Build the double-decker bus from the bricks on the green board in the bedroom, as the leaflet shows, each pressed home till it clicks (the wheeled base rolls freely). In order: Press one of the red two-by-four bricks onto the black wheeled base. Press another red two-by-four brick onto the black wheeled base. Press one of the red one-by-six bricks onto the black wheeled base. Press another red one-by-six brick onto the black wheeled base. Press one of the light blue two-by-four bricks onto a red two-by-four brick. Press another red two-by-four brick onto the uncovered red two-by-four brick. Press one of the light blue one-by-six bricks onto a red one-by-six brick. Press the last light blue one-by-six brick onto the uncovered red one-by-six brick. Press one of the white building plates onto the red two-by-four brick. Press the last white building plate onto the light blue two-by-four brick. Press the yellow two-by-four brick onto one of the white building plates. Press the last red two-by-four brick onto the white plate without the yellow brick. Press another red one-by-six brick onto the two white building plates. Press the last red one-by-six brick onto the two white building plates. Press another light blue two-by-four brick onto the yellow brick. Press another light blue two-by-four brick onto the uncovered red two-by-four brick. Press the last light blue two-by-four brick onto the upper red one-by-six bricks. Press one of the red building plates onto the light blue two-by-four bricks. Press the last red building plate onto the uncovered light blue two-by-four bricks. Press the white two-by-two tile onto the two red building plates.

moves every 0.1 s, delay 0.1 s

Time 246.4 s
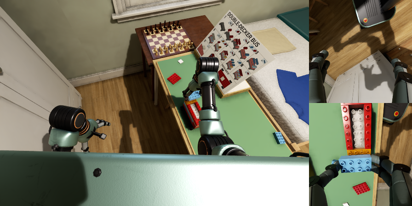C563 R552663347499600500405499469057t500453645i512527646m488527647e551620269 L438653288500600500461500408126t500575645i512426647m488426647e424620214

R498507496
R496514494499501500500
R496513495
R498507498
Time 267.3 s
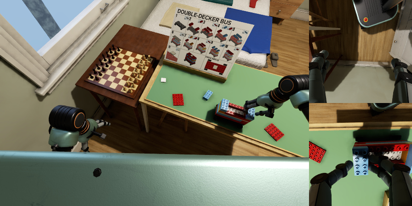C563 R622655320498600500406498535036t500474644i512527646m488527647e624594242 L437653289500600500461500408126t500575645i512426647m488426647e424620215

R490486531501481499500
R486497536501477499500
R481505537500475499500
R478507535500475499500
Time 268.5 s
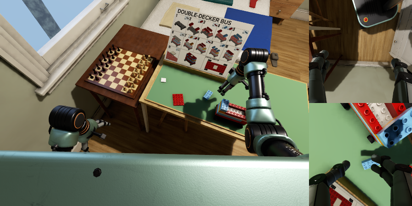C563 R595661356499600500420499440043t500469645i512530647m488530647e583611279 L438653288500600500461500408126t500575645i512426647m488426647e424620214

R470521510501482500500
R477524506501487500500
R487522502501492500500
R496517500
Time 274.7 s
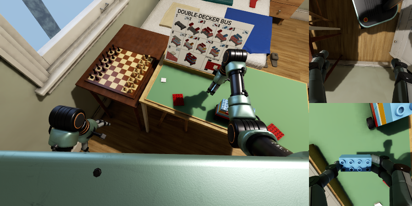C563 R585659359500600500439500421057t500453645i512527647m488526646e579613279 L438653288500600500461500408126t500575645i512426647m488426647e424620214

R523470465499492500500
R527479459499490501500
R529488456499489501500
R530495455499489501500
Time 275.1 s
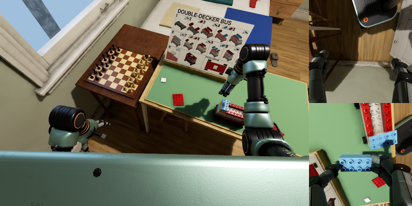C563 R593648347500600500447500415057t500453645i512527647m488526646e589614271 L438653288500600500461500408126t500575645i512426647m488426647e424620214

R527500459499490500500
R524505462499491500500
R517509471499493501500
R510510482
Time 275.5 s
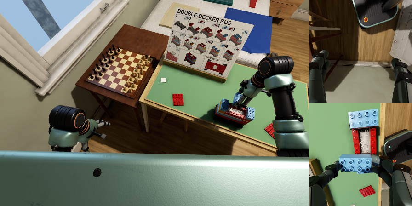C563 R604649329500600499461499408057t500453645i512527647m488526646e610607250 L437653288500600500461500408126t500575645i512426647m488426647e424620215

R505508492500498500500
hold
R500500499500500500500
hold
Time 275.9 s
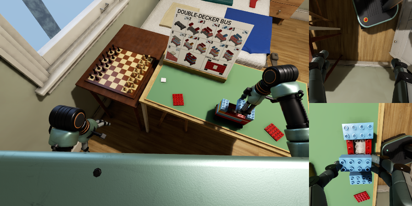C563 R606652326500600499464499407057t500453645i512527647m488526646e612606248 L437653289500600500461500408126t500575645i512426647m488426647e424620215

hold
R498507495501498499500
R497514492501496498500
R497513492501496499500
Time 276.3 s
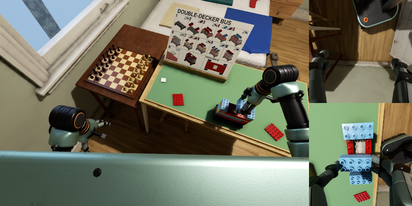C563 R606653325500600499464499407057t500453645i512527647m488526646e612606247 L437653288500600500461500408126t500575645i512426647m488426647e424620215

R498507496
R499502499
hold
hold
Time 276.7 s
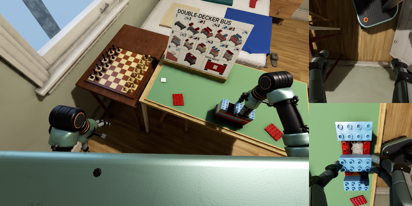C563 R606657323501600500467500406057t500453645i512527647m488526646e611608245 L438653289500600500461500408126t500575645i512426647m488426647e424620215

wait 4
R499499499
hold
hold
hold
R499500499
hold
R499501499
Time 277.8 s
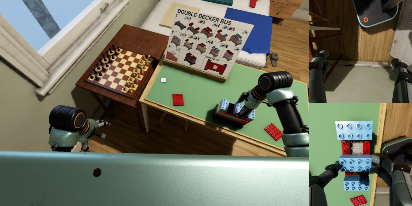C563 R605657324501600500467500406057t500453645i512527647m488526646e611608245 L438653289500600500461500408126t500575645i512426647m488426647e424620215

R500502499
R500503499
R500503499
R499505499
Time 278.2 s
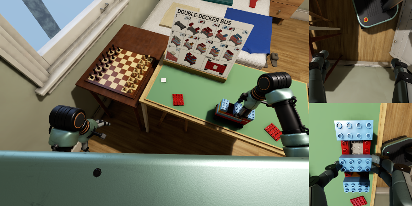C563 R606658324501600500467500406057t500453645i512527647m488526646e610608245 L438653289500600500461500408126t500575645i512426647m488426647e424620215

R499507499
R500509499
R501510498
R501510498499500500500
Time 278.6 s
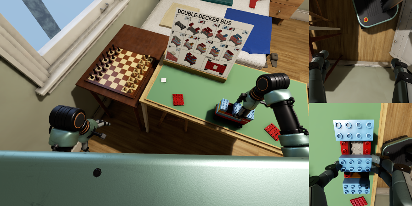C563 R606659324501600501467501406057t500453645i512527646m488526646e610609245 L438653289500600500461500408126t500575645i512426647m488426647e425620215

R501512498
hold
hold
R502508499
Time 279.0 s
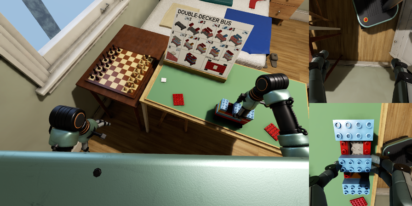C562 R606660325501600501467502405057t500452645i512527646m488526646e610609246 L438653289500600500461500408126t500575645i512426647m488426647e425620216

R502505498
R501504499
hold
hold
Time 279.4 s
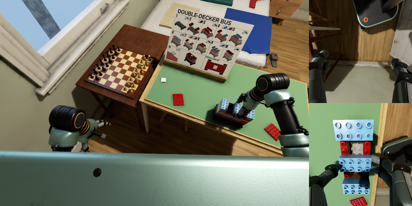C563 R606659324501600501467501405057t500452645i512527646m488526646e610609245 L438653289500600500461500408126t500575645i512426647m488426647e424620215

hold
R501502499t500519499i500487497m500488497
R501500499t500501500i500499500m500499500
Rt500499500i500501500m500501500
